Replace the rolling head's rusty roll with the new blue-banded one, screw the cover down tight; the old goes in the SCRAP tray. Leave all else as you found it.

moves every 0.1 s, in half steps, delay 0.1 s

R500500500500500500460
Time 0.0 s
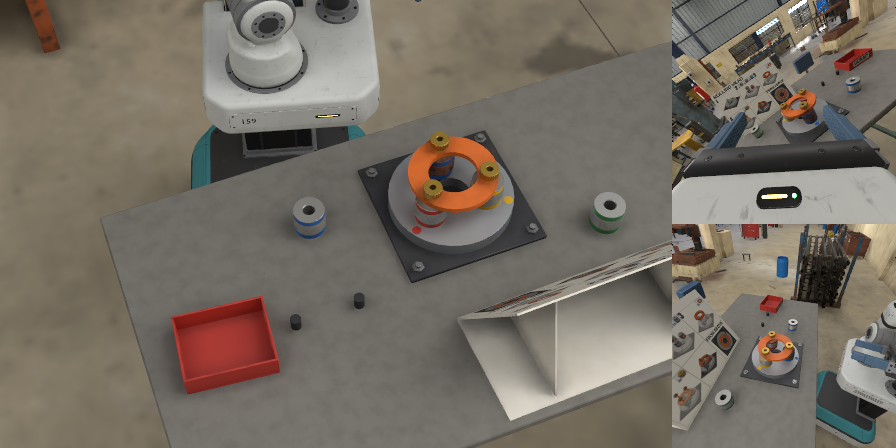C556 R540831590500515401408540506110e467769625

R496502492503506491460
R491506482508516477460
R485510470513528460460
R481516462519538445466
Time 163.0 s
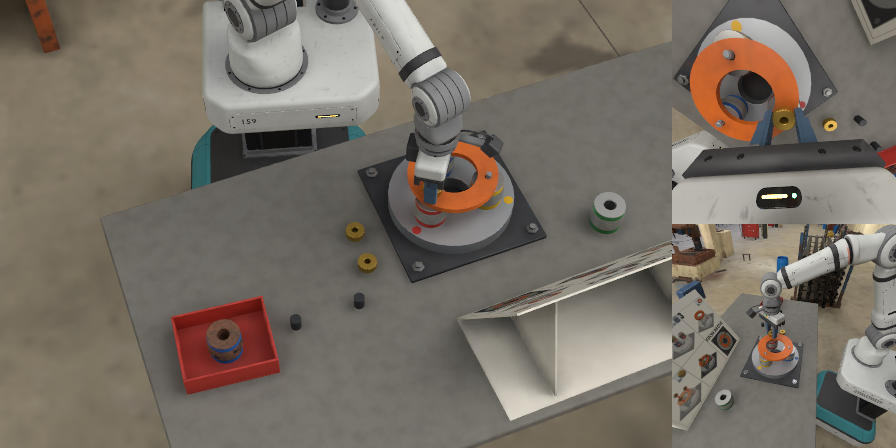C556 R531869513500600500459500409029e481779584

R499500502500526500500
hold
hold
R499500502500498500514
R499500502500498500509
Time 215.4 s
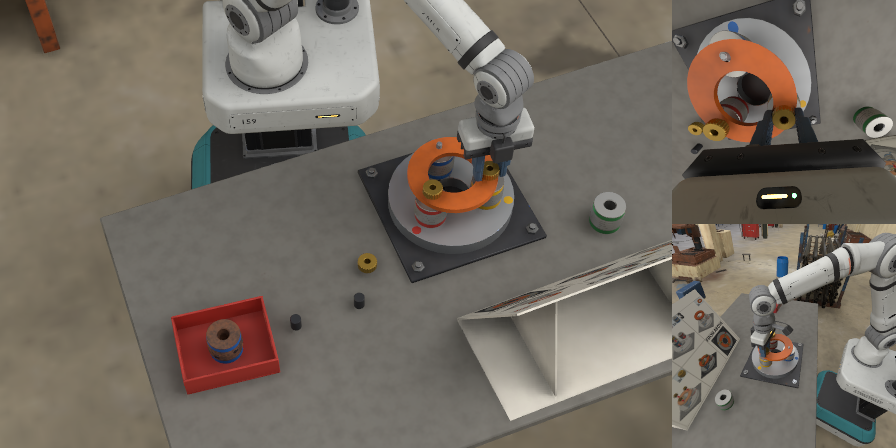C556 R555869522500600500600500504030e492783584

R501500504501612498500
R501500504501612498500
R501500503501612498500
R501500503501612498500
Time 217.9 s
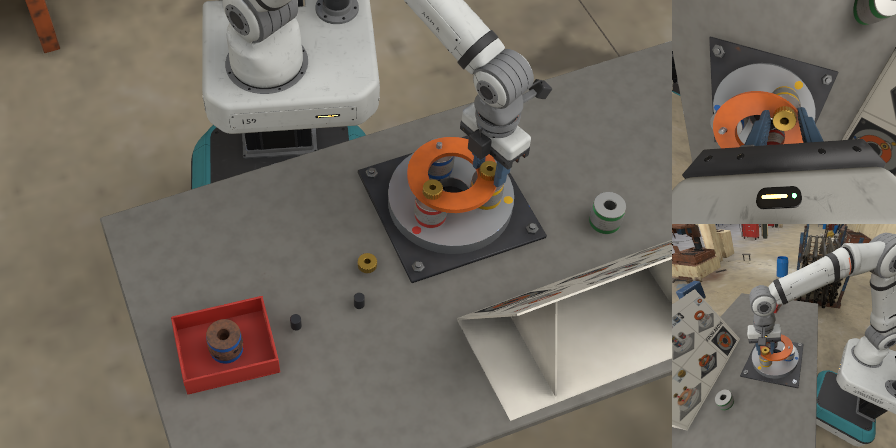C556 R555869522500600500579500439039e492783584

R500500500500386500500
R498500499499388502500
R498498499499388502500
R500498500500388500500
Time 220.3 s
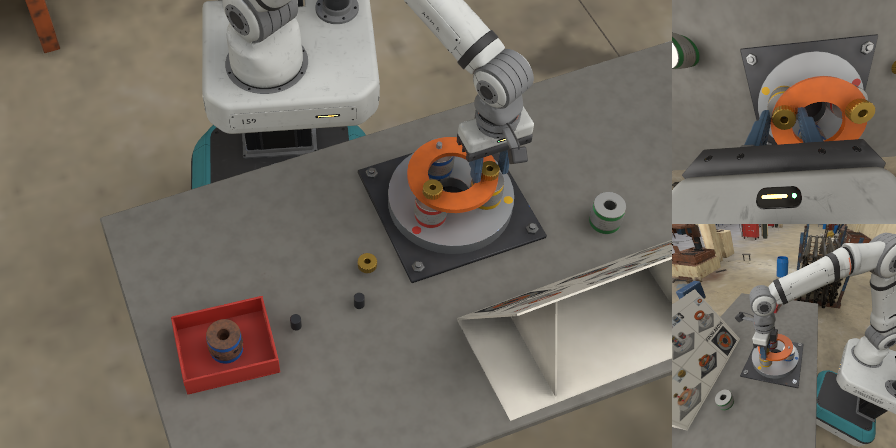C556 R555869522500600500407500464039e492783584

hold
hold
R500500500500508500500
R500500500500546500500
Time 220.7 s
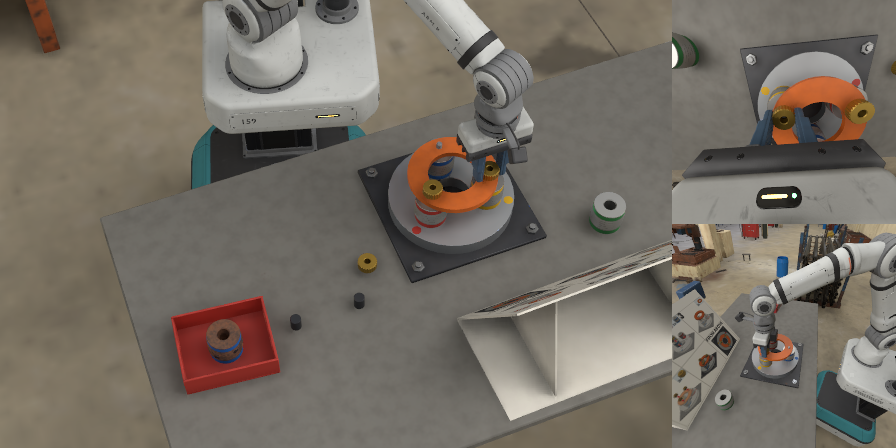C556 R555869522500600500407500464029e492783584

R500500500500588500500
R500500500501608498500
R500500500501612498500
R500500500500614500500
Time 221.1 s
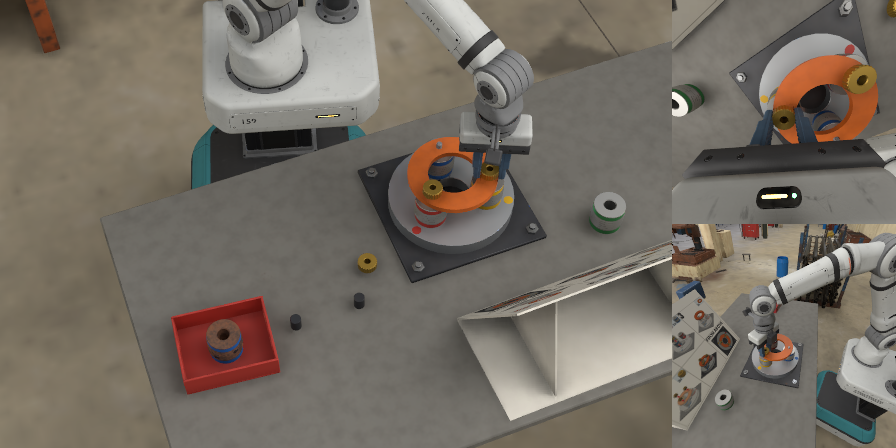C556 R555869522500600500404500527029e492783584

R499500502500614500500
R499500502500612500500
R499500502500612500500
R499500502500612500500
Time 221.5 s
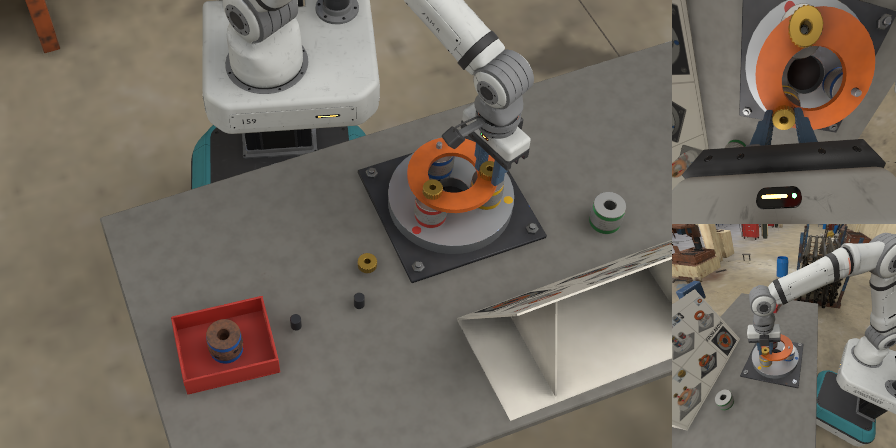C556 R555869522500600500456500590029e492783584

R499500502500612500500
R499500502498612499500
R499500502498614499500
R499500502500614500500
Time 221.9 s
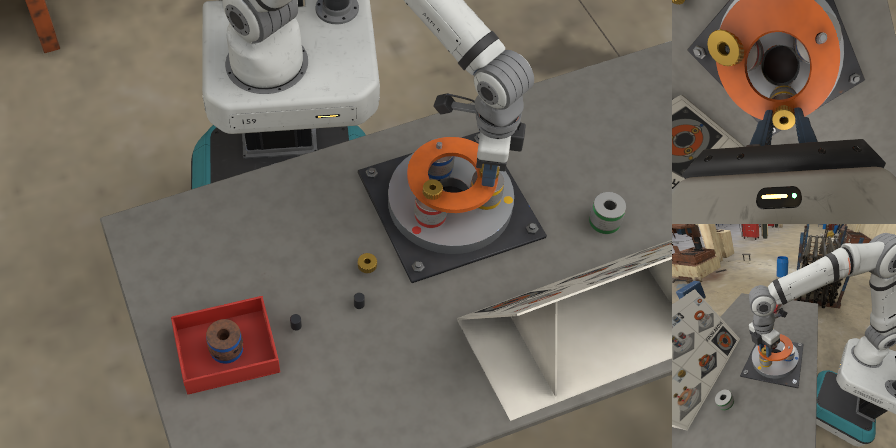C556 R555869522500600500537500593029e492783584

R499500502500612500500
R499500502501612498500
R499500502501612498500
R499500504501612498500
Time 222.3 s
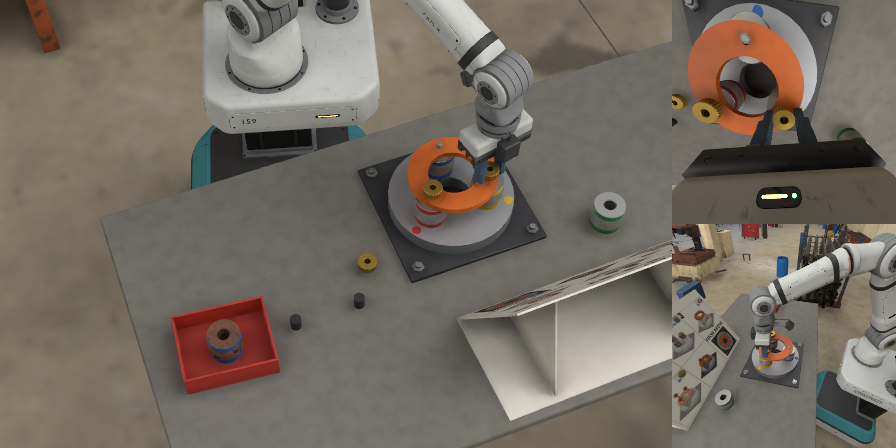C556 R555869522500600500594500535029e492783584

R499500504501612498500
R499500502501612498500
R499500502501612498500
R501500503501614498500
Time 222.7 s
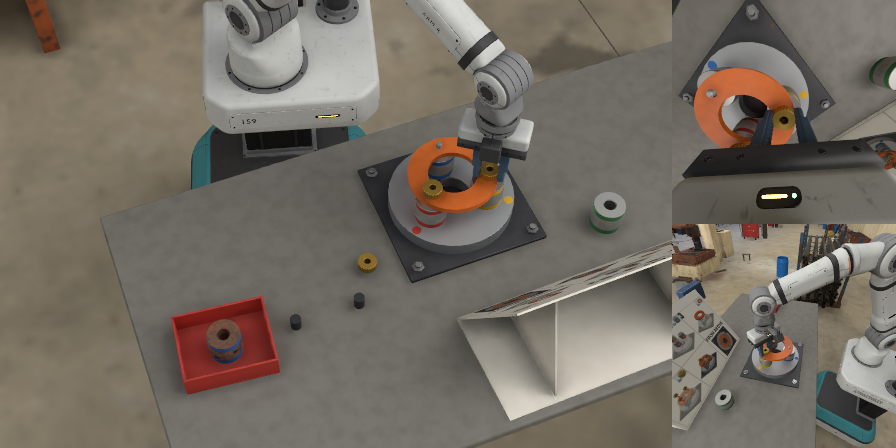C556 R555869522499600500584500445029e492783584

R501500503501614498500
R501500503499612497500
R501500503499612497500
R499500502500616500500
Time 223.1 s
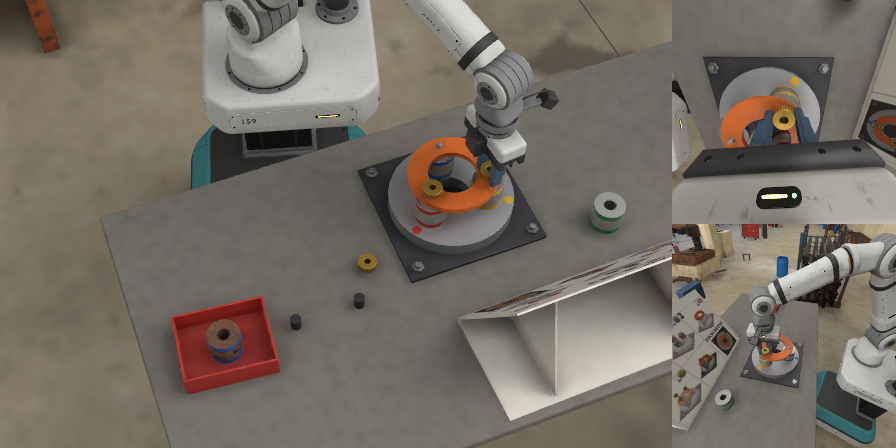C556 R555869522500600500527500404030e492783584

R497500501500610500500
R499500502498568499500
R499500502498526499500
R501500503500506500500
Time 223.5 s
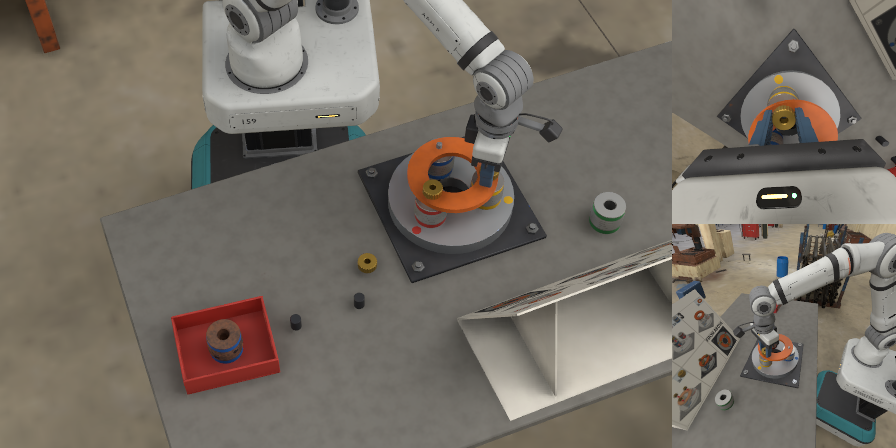C556 R555870522500600500467500406030e492783584

hold
R501500503500502500518
hold
hold
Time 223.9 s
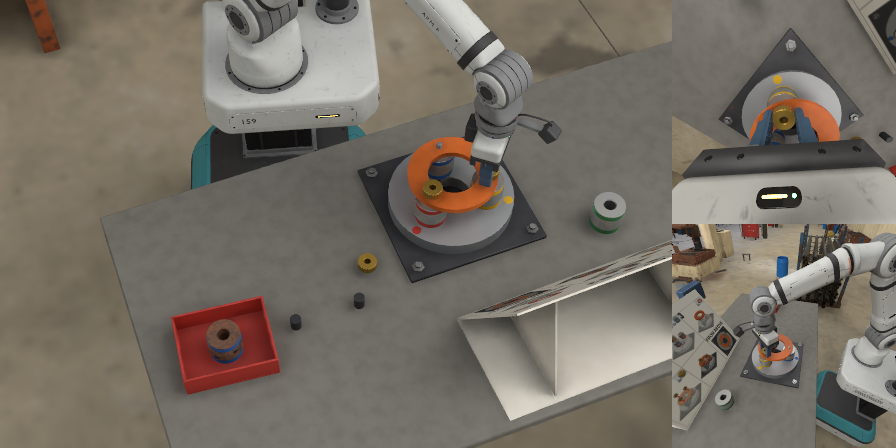C556 R555870522500600500465500406039e492783584

R500498500
R498494499
R500474500
R497456497500494500500
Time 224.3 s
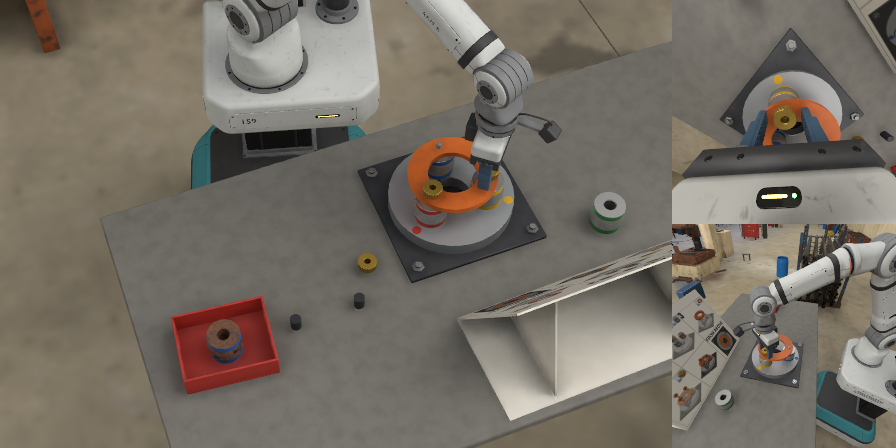C556 R555869522500600500465500406048e492783585

R475452485500464500500
R451460471500432500500
R434478463500412500500
R431494462500404500500
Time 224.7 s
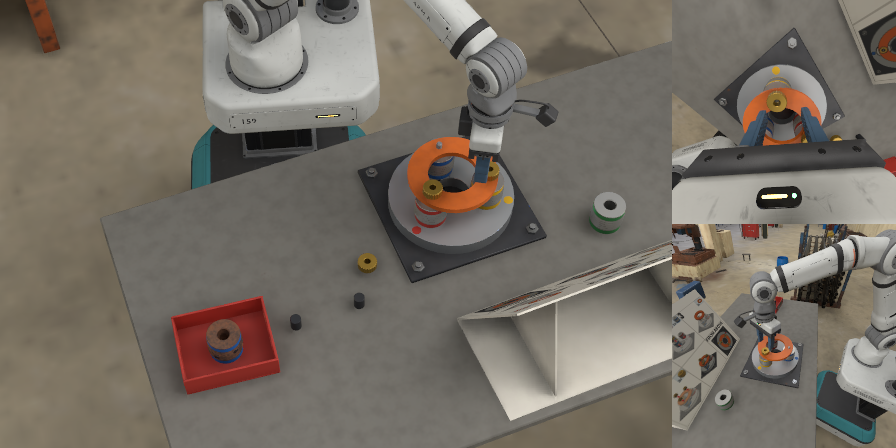C556 R548859518500600500498500400048e487780585

R431500460499400502500
R429500459499398502500
R429500461499398502500
R429498461499400502500
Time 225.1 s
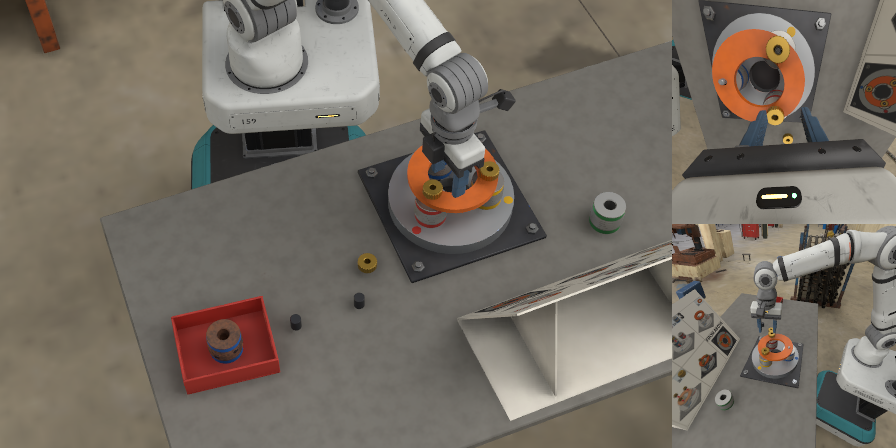C556 R531859508500600500573500432048e481779583

R429498459499400502500
R429502459499400502500
R429508459501400503500
R431518462501400503500
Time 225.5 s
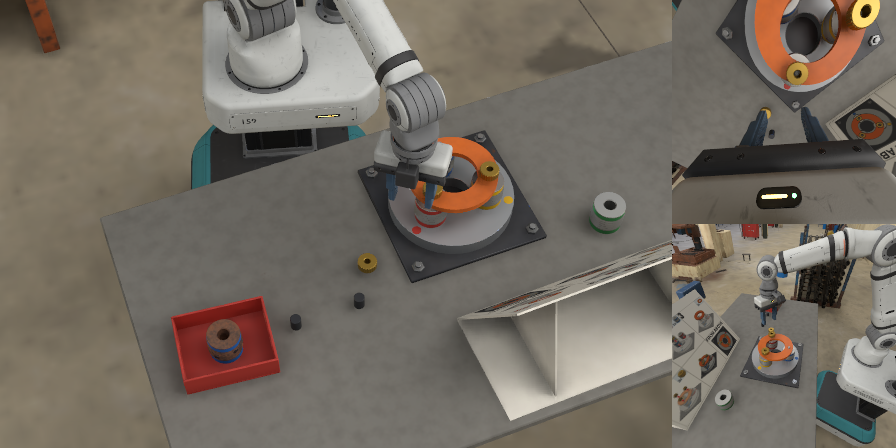C556 R518860500500600500600500490048e476780579

R438544464500410500500
R446568471500424500500
R466586482499450502500
R484592490499476502500
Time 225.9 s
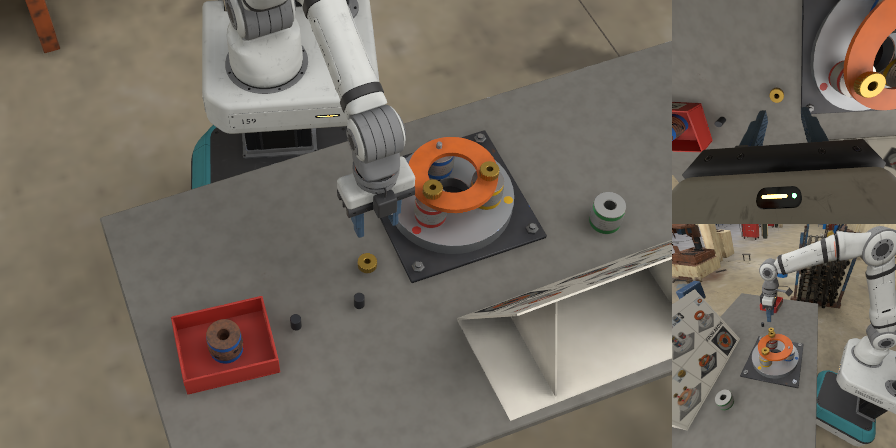C556 R505873492500600500586500552048e474782573

R496578499
R497556501498498499500
R499528502
R500510500500500500500
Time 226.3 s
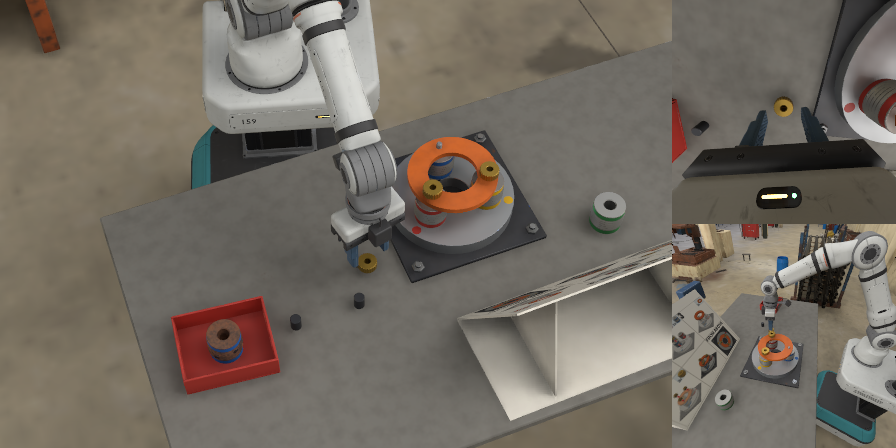C556 R505886492500600500583500555048e475785569

hold
hold
hold
hold
